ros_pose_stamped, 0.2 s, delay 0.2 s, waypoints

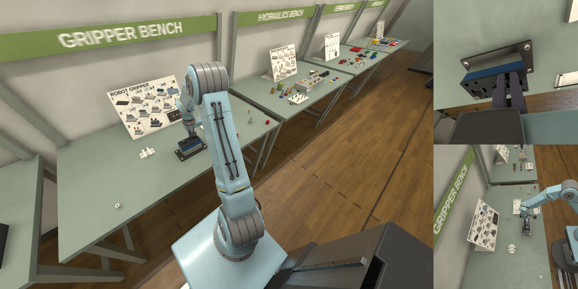R 571 -128 96, 1 0 -100, -7 -100 0, 7. Base. Camera 3 135 665, 54 -42 -73, -62 -78 0
pose: {position: {x: 0.5715, y: -0.1281, z: 0.0963}, orientation: {x: -0.999, y: 0.036, z: -0.004, w: 0.000}}
gripper: {position: 0.0068}
base: {forward: 0.0000, left: 0.0000, turn_left: 0.000}

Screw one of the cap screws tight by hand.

pose: {position: {x: 0.5719, y: -0.1257, z: 0.0963}, orientation: {x: -0.984, y: 0.179, z: -0.001, w: 0.003}}
gripper: {position: 0.0110}
base: {forward: 0.0000, left: 0.0001, turn_left: 0.000}
